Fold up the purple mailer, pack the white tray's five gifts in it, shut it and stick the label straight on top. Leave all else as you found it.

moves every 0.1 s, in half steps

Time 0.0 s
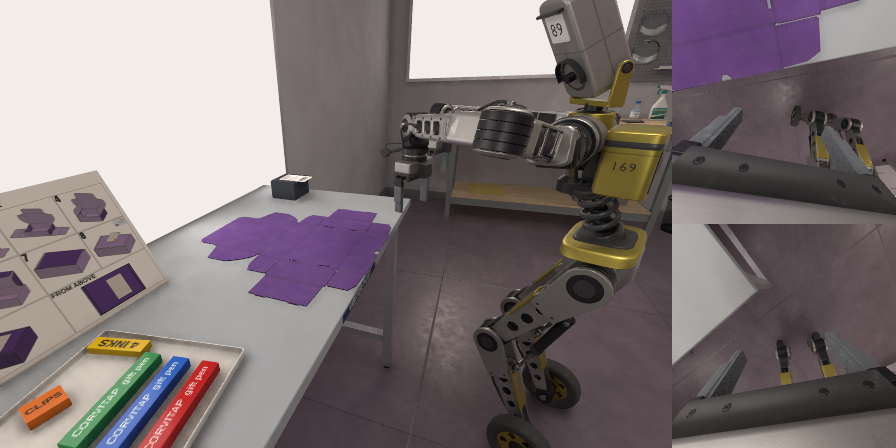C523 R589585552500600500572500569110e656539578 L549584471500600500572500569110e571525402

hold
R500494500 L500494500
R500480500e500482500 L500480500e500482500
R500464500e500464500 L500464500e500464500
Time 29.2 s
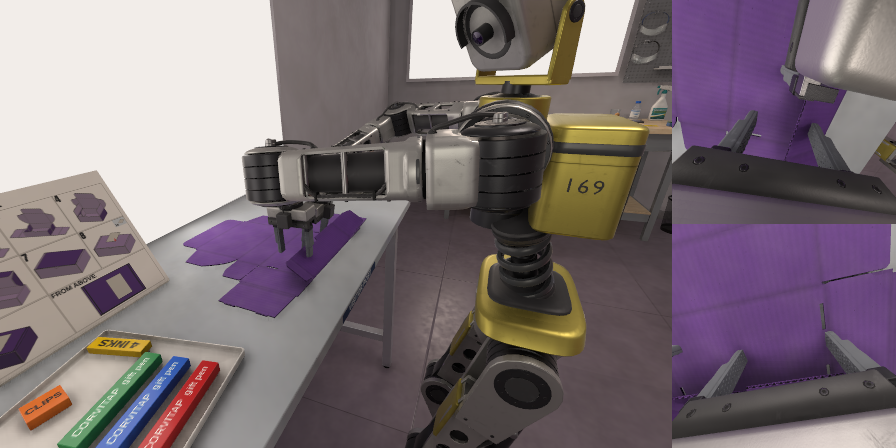C523 R479609472485599506539500592109e544530504 L469603442502600500592498460071e473533373

hold
hold
hold
hold
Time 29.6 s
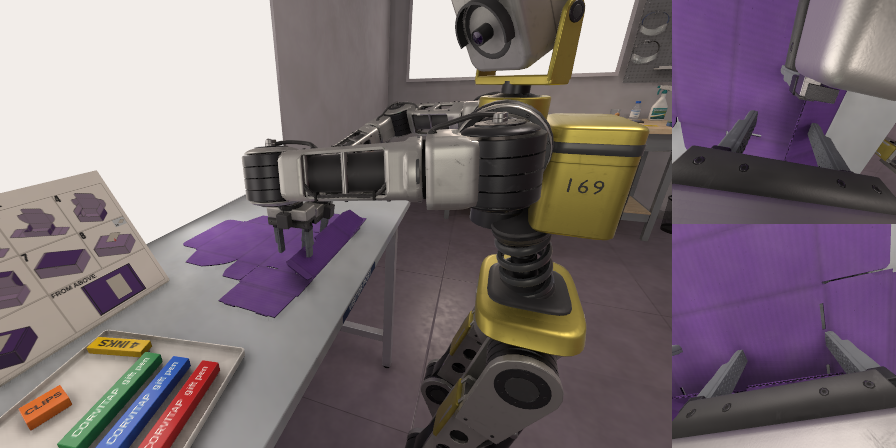C523 R479609472485599506539500592109e544530504 L469604442502600500592498461071e473533373

hold
hold
hold
hold
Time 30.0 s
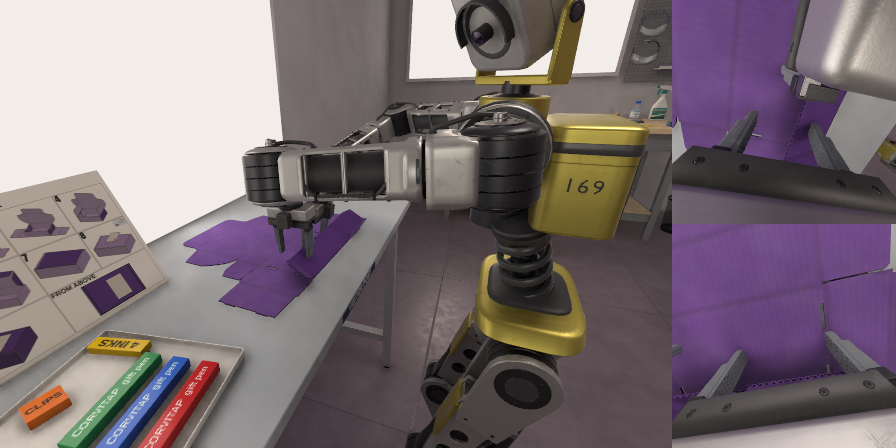C523 R479609472486599506539500592109e544530504 L469604442502600500592498461071e473533373

hold
hold
hold
hold
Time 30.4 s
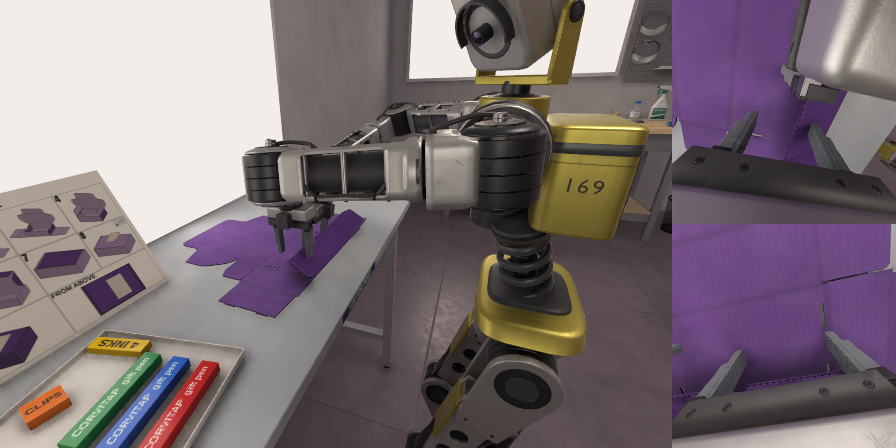C523 R479609472486599506539500592109e544530504 L469604442502600500592499461071e473533373

hold
hold
hold
hold
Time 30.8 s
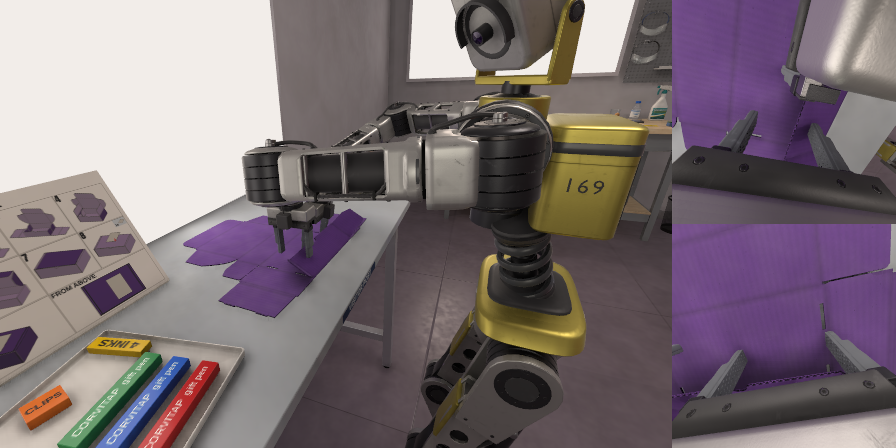C523 R479609472486599506539500592109e544530504 L469604442501600500592499461071e473533373

hold
L482518502500502504500
L475520503500504504500
L476518501500504504500
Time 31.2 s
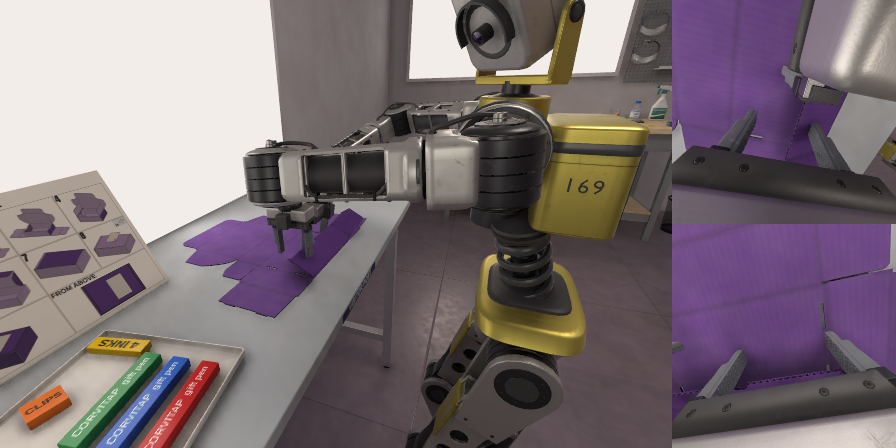C523 R479609472485599506539500592109e544530504 L468604442502600500591498459073e473534373

hold
L478516500
hold
L478514500500500506507
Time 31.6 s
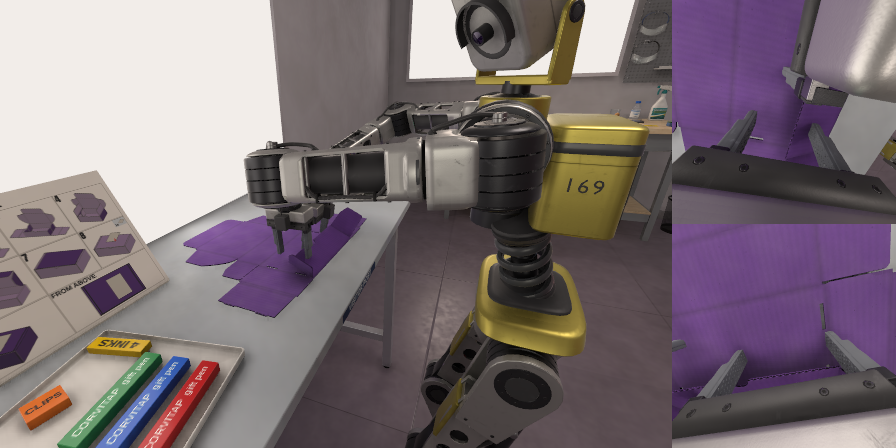C523 R479609472485599506539500592109e544530504 L468605443503600500591498458073e474534373

hold
hold
hold
L485510499
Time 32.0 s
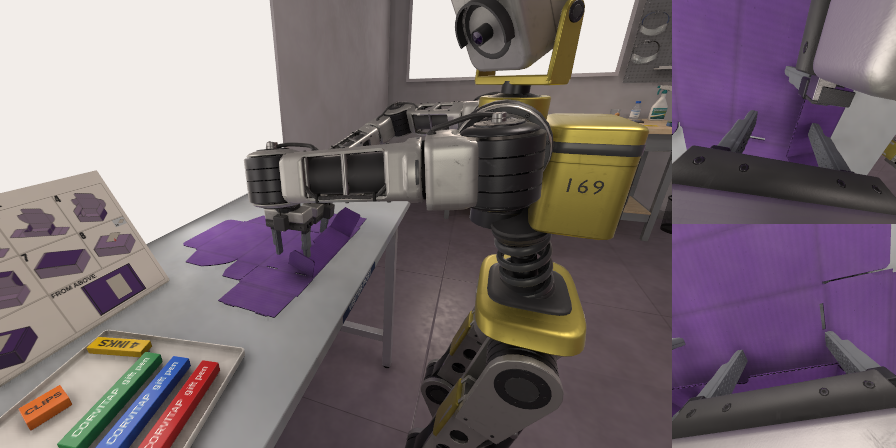C523 R479609472486599506539500592109e544530504 L467605443502600500591498458072e474534373

hold
hold
L493494497
L500478494
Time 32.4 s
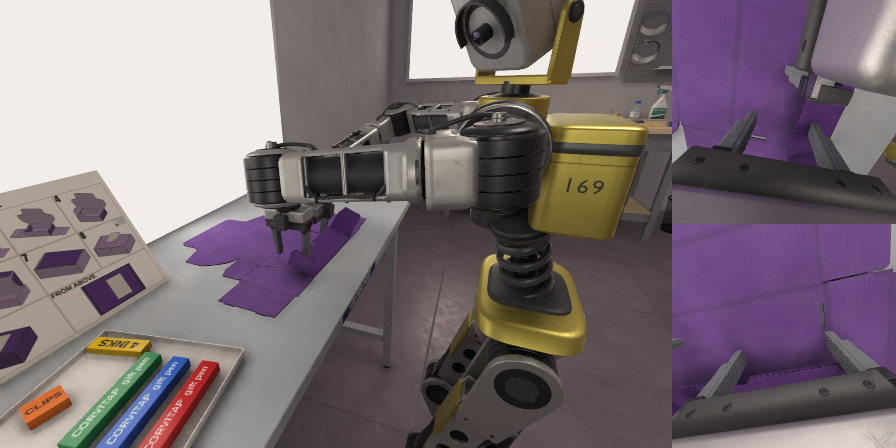C523 R479609472486599506539500592109e544530504 L467604442501600500591499458071e473534373

L515462489
L529454486
L541456482e490466475
L545462479500498500504e491468479
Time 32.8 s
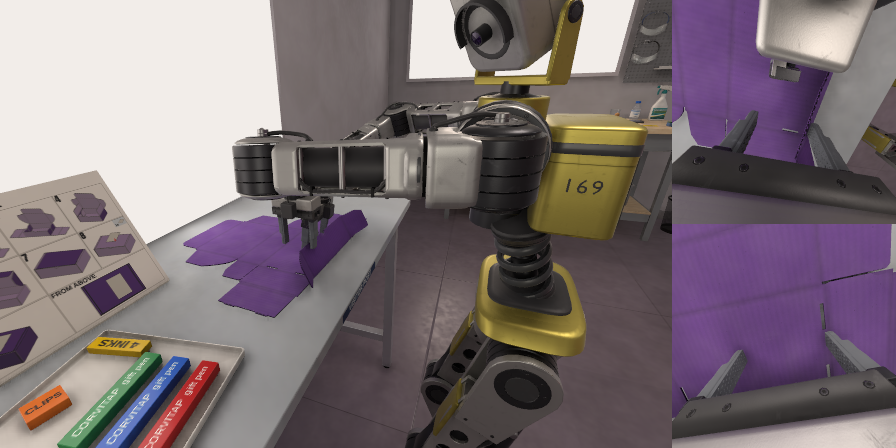C523 R479609472486599506539500592109e544530504 L474595439500600500591500458070e471528368

L526458482500494500500e495470481
L496454488498484499507
L455472485498460499500
L418494479498436499509
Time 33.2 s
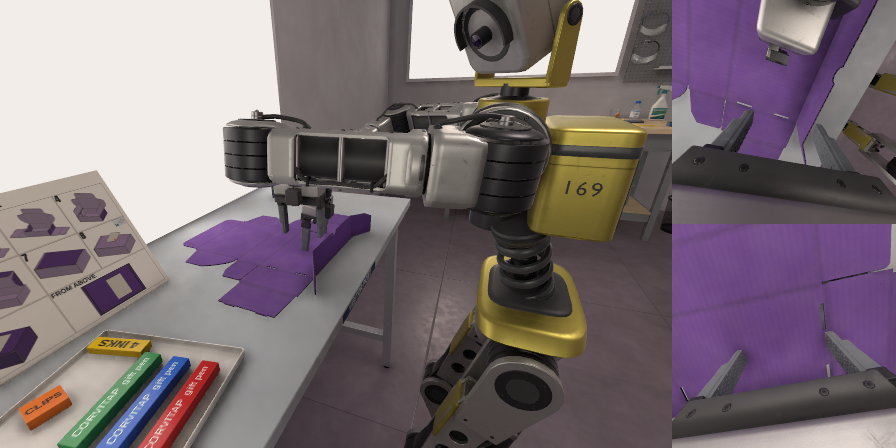C523 R479609472486599506539500592109e544530504 L475587435499600500595501467081e470523364

L407508479501426498500
L411516485501424498506
L422526496501424498500e501512503
L431536506501424498506e504514517
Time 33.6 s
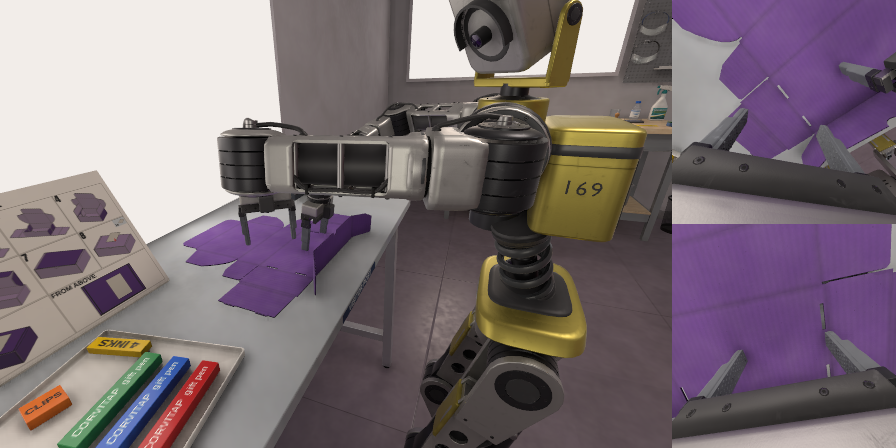C523 R479609472486599506539500592109e544530504 L457588431501600500597499523096e470525361

L437542512501424498500
L440546516503424497506
L442546518503426497500
L445548515501430498500
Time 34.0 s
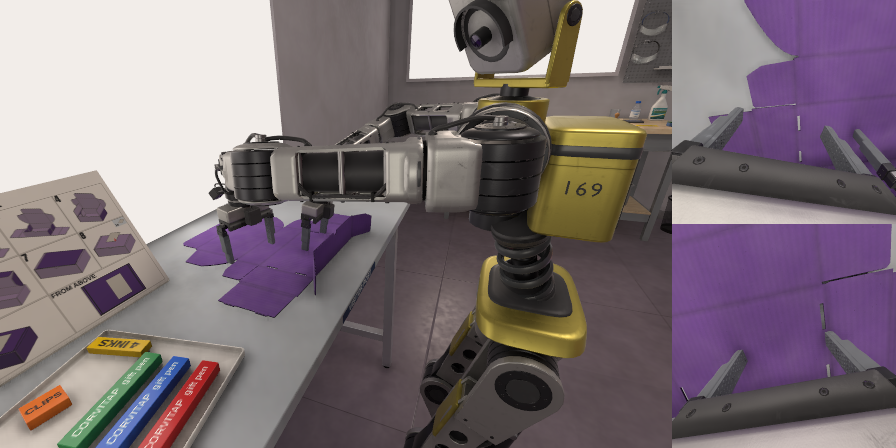C523 R479609472486599506539500592109e544530505 L442598434502600503564496577108e472531369

L461550513503450499500
L477550510502472501500
L489532506500488500500
hold
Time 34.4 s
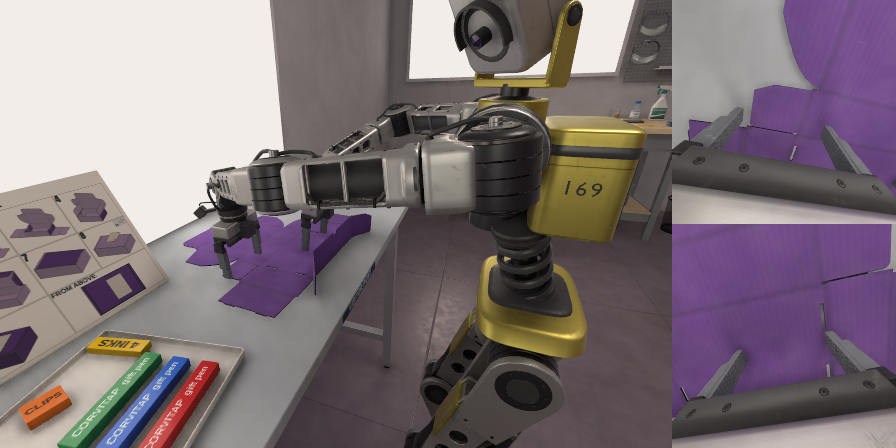C523 R479609472486599506539500592109e544530504 L436607435502600505542495591108e475537375

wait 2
L497504501
hold
L497506503
L497508503
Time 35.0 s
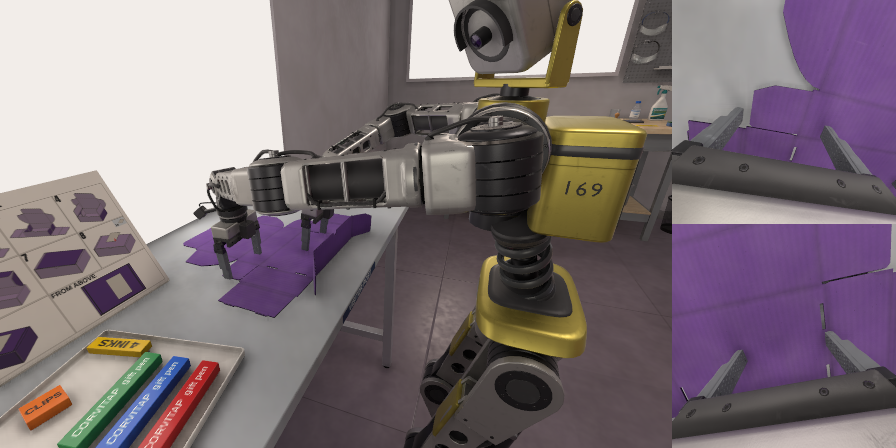C523 R479609472486599506539500592109e544530504 L436607435502600505541495591108e475538375

hold
hold
hold
L496514505
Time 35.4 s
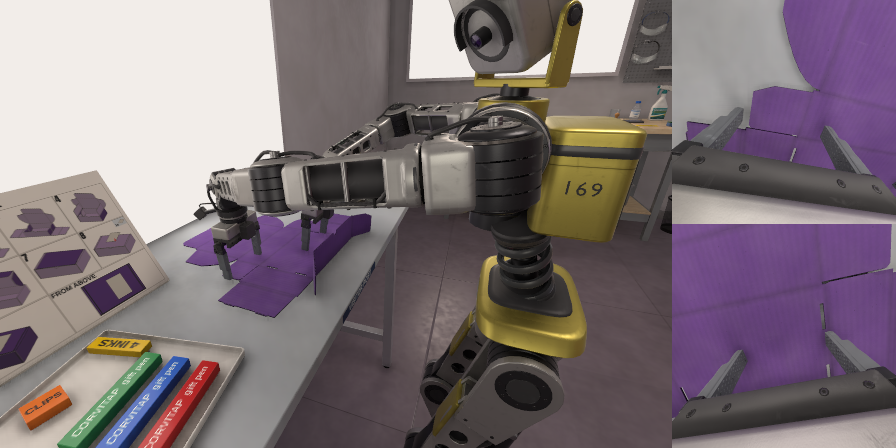C523 R479609472486599506539500592109e544530504 L436607435502600505542495591108e475538375

L493524506500502500500
L498520512
L502510518
L505510521
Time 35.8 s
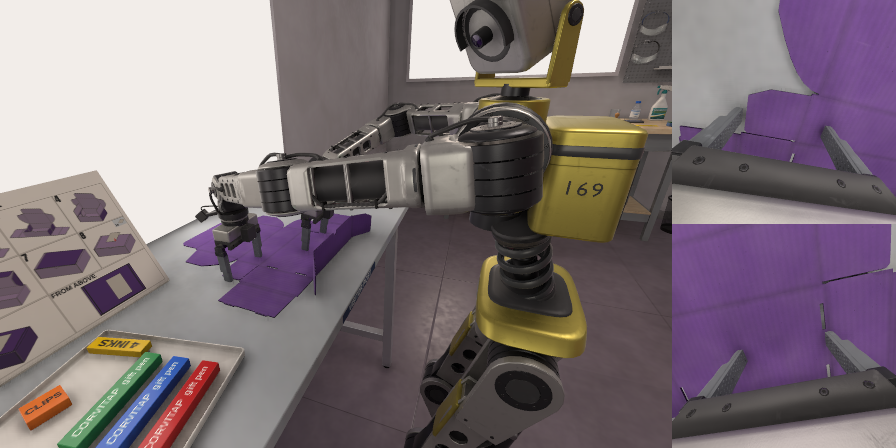C523 R479609472486599506539500592109e544530504 L436610437501600503541496591109e477539379

L508508524
L507504520505502498500
L504498517510502495500
L505490515519502496500e479488460
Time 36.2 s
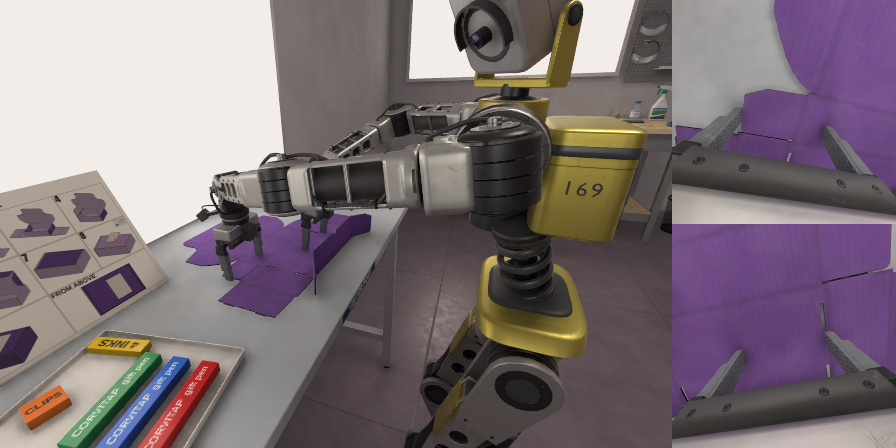C523 R479609472486599506539500592109e544530505 L436609438502600506542494591110e477540379

L503480514526502499500
L504470512532502500500
L506466513535500498500
L507460516537500499500
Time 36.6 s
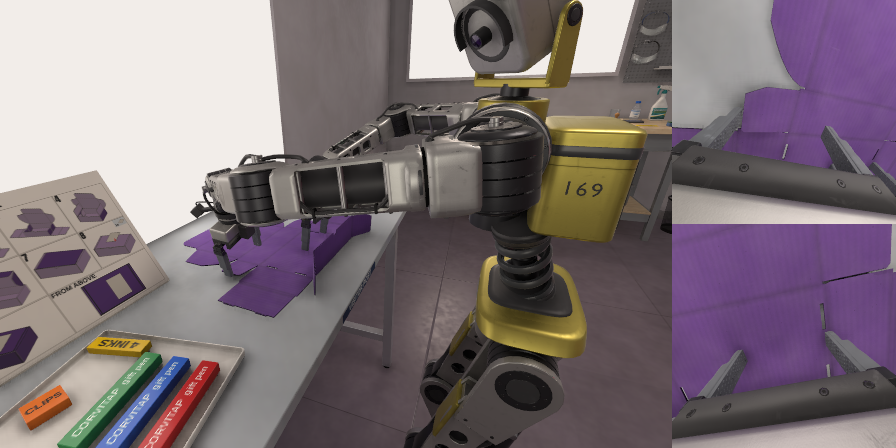C523 R479609472486599506539500592109e544530505 L436603438501596527542475587110e471537364

L510454519537500497500
L512452524537502497500
L511460521536502497500
L500488500527502496500
